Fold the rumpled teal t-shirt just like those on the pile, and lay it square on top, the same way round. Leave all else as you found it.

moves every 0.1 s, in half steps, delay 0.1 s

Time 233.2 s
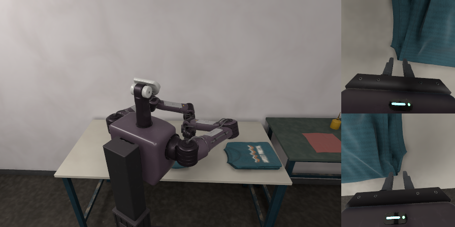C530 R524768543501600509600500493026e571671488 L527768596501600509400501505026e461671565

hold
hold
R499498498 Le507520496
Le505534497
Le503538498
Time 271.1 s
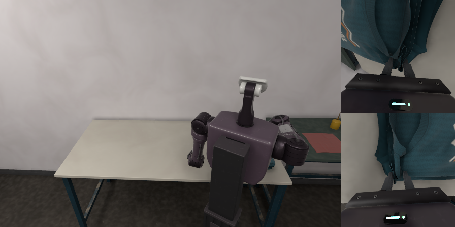C530 R597776535517596523598481507027e653680510 L597775593544586528411544504028e534744512

R524504498 L524508493
R524504498 L524508493e507502496
R524506498 L525508495e508502498
R522506499 L525508495e504500500
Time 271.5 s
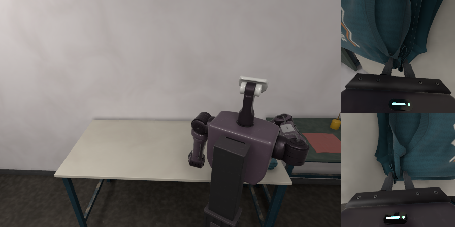C530 R601776535517596523598481507027e655679509 L601775593544585528411544504028e535744512

R521506497 L523508496e503500501
R523506496 L522508494
R523506496 L522508494
R523506496 L520508495
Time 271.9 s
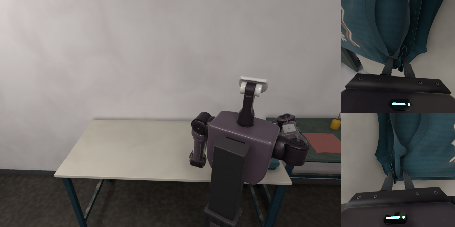C530 R604776535517596523598481507027e658678508 L605775593544585528411544504028e537744512

R521506497 L518508495
R519506496 L518508495
R517506497 L516508496
R515506498 L513508495
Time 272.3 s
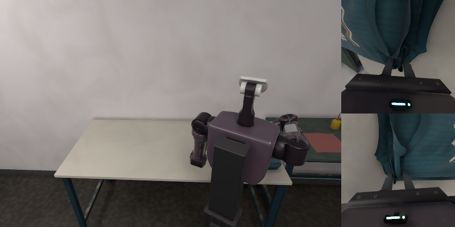C530 R607776534517596523598481507027e661678507 L608775593544585528411545504028e537744513

R513506499 L510508494
L510508494
hold
hold
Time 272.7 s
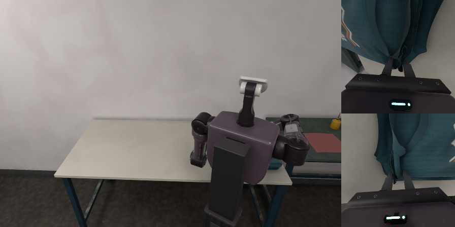C530 R609776534517596523598481507027e662678507 L609775592544585528410544504029e537744513

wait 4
R511506499 L510508494
L512508493
R513504499 L513508495
R515504498 L513508495
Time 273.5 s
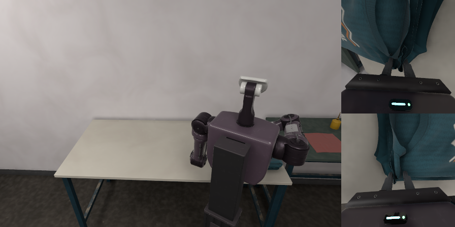C530 R610776534517596523598481507027e663677507 L610775592544585528411545504028e537744513

R510500497 L509506495499502503500
R506496499 L509504495499502505500
R504494500 L506500494500500504500
R503490498 L503498494499500503500
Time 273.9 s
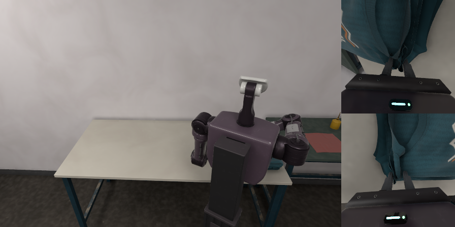C530 R611776535517596523598481507027e664677506 L611775592541587528409541505028e539744514

R501488497 L501494495499500503500
R499488498 L501492495499500503500
R496490498 L500492496501500502500
R496494498 L498494497501502502500
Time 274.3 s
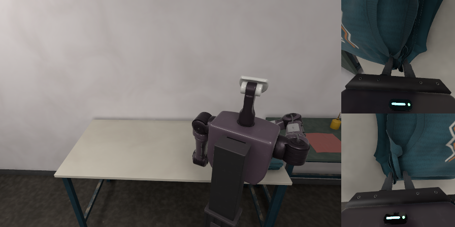C530 R611773535517596523598481507027e664676506 L611774592539588528408539504028e541744514

R499496498
hold
hold
hold
R501500497
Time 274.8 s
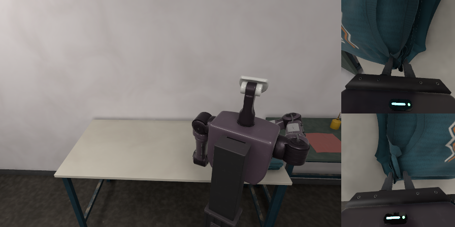C530 R611773535517596523598481507027e664675506 L610773592539588527408539505028e541744514

L499498498
R496500498 L497498499
R494500497 L493498500501498502500
R492500498 L490498499
R490500499 L487498498501500502500
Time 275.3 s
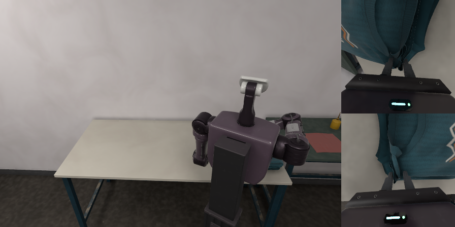C530 R610773535517596523598481507027e663676507 L609773592538588528408538505028e541744514

R490500499500502500500 L487496498
R489500497 L489496497501500502500
R489500497 L492498498e510500497
R489500497 L490498499499500503500e511502499
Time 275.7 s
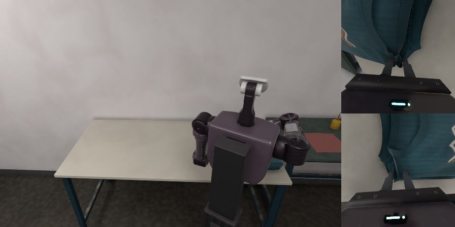C530 R607773535517596522598481506027e661676507 L607773592537588528407537505028e541744513

R491500496503500501500 L489498497e507500500
R489500497 L487498498501500502500e505500497
R489500497500500500500 L487498498e508502493
R489498497 L488498500501498502500e510500494
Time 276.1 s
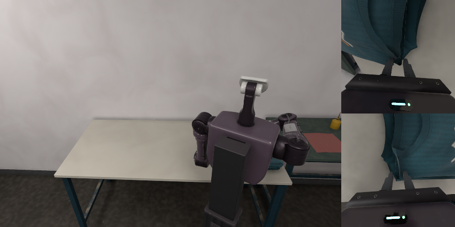C530 R604773535517596523598481506027e658677508 L604773592536589528407536505028e544745511

R490498499 L488498500e510500494
R490498499 L489498497501500502500e509500495
R490500499 L489498497e508498493
R489500497 L489498497501500502500e508498493
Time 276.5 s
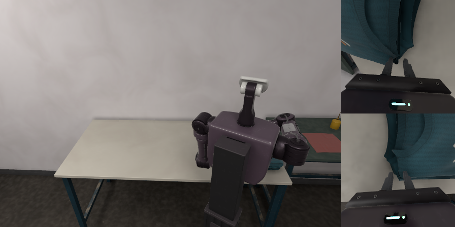C530 R602773535517596523598481506027e656677509 L601773592535589529406535505028e546745509

R489500497 L489498497e510498494
R490500499 L488498500e511500496
R490498499 L490498499e511498496
R490498499 L490498499e511498496
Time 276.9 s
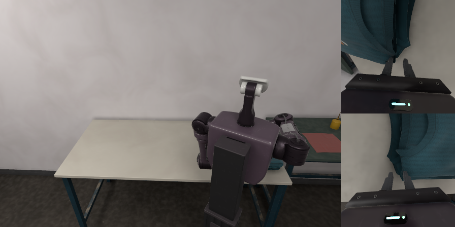C530 R600774535517596523598481506027e654678510 L599773593534589529406535505028e548745507

R490500499 L490498499e509498495
R490500499 L487500498e509498495
R489500497 L489500497e507498496
R489500497 L489500497e509498495
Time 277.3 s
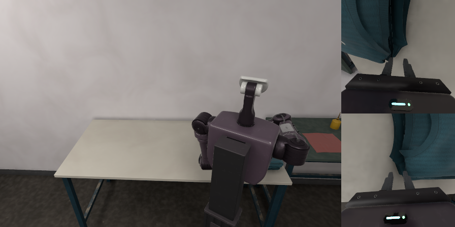C530 R598774535517596523598481506027e652678510 L597773593534589529406535505028e550745505

R490500499 L489498497e509498495
R490498499 L489498497e508498498
R489498497 L489498497e507498500
R491498496 L490498499e507498500
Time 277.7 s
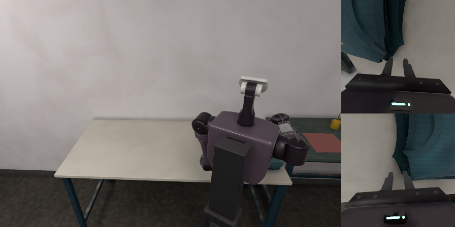C530 R595774536517596523598481506027e650679511 L594774593534589529406535505028e553744503

R492500498 L492498498e504498502
R495500499 L494498497e502498503
hold
hold
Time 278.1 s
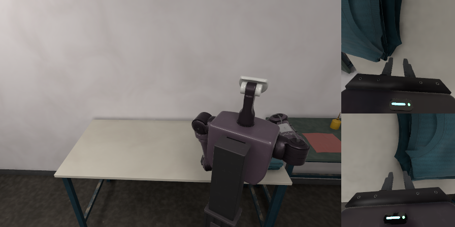C530 R594774536517596523598481506027e648679511 L592774593534589529406535505028e554744503

hold
R501496497 L501496497
R501488497e500484500 L501488497e499488505
R501476497e498472501 L501476497e498476504
R499464498e500464500 L499464498e500464504
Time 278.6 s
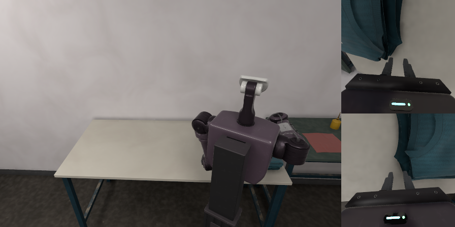C530 R594772536517596523598481506027e648678511 L592772593534589529406535505028e555743503

R501498497e502498499 L501498497e491498505
Re502516499 L501514497e494516506
hold
hold
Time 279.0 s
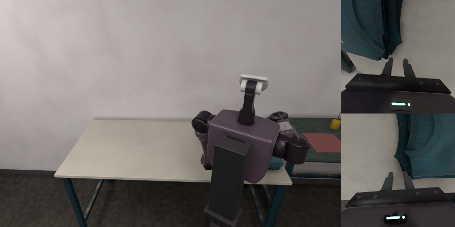C530 R594771536517596523598481506027e648676511 L592771593534589529406535505028e554742503

hold
R500498496500500500540 L499496498500500500540
R500490496501500502540 L493488508504498502540
R502480499504500502540 L484478521506498503540e495502512
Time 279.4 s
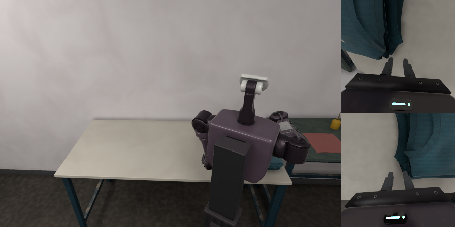C530 R594770535516596523598482506027e649675511 L592770594534589530406534504028e554742504

R506468499504500502540e512470500 L475466533512496505540e499500510
R512458498504502502540e515452498 L468456541516496507540e487502514
R517448497505502504540e525444495 L463450544517494509540e477502525
R521444497506500506540e535450489 L461448545517494506540
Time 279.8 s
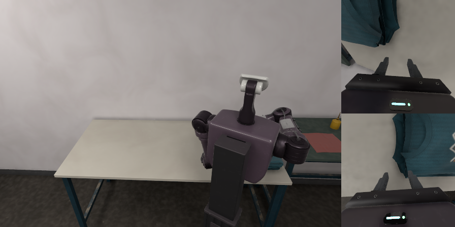C530 R596762536514595526599484505067e652666511 L585762603528587540404529504067e553741506

R531440498506502506540e547456482 L465452543517494506540
R540440498506504506540e558468476 L469454538516494507540
R544442500505502504540e558460472 L474458531513496506540
R546444499505502504500e550442467 L478458526512496505532
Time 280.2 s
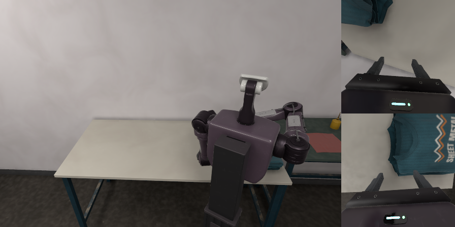C530 R604749536511595530599488503099e664657506 L578752612523583550403524504093e548742513

R548444500505502504500e546430460 L475456526512494505500
R550444499505504504500e549440453 L472452528513494506500
R552444498505504504500e555458448 L472450528515496505500
R553444500506504506500 L474450527514496504500
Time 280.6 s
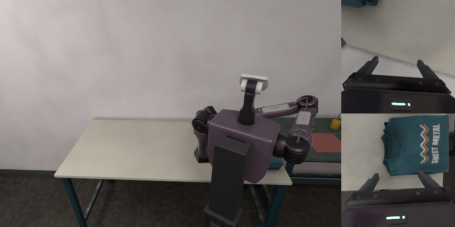C530 R613738536508594533600491500110e672646498 L573744618518580558402520502110e545741517

R556446500506504506500 L472448528515494505500
R556448498505504504500 L470444529515494505500
R551452496506504503500 L468440528515494505500
R546456499507506505500 L468434528517492506500
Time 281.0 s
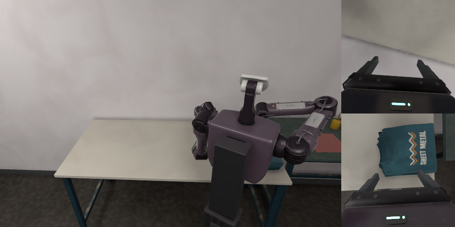C530 R627725536505592538600495497110e687640482 L566731626512573568401516500110e541739525

R541462499506506506500 L467432526517492506500
R537466500506504503500 L467434523516494504500
R530476499506502503500 L475446517512496505500
R521484500e515498473 L483460510509496504500
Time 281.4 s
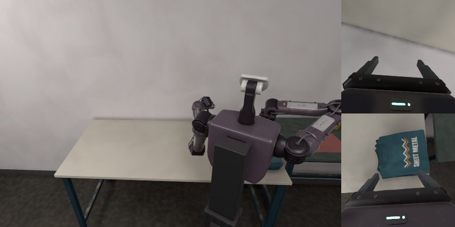C530 R635718537503591542600499493110e694640471 L559718631505565576401512497110e536737531

R511492499 L491476505
hold
hold
R501498497
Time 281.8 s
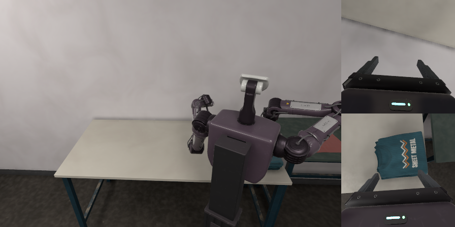C530 R636717537503591542600500493110e695639469 L558715632504563577401512496110e535736533

R501498497
hold
hold
hold
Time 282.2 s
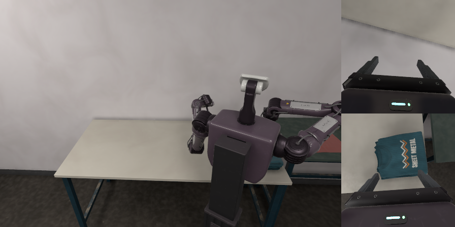C530 R636717537503591542600500493110e695639469 L558715632504563577401512496110e535736533

hold
hold
hold
hold
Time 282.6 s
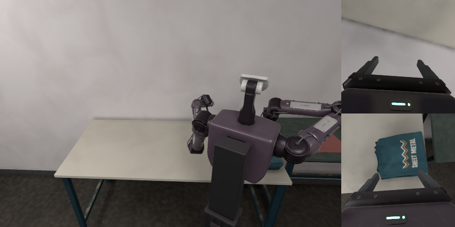C530 R636717537503591542600500493110e695639469 L558715632504563577401512496110e535736533

done
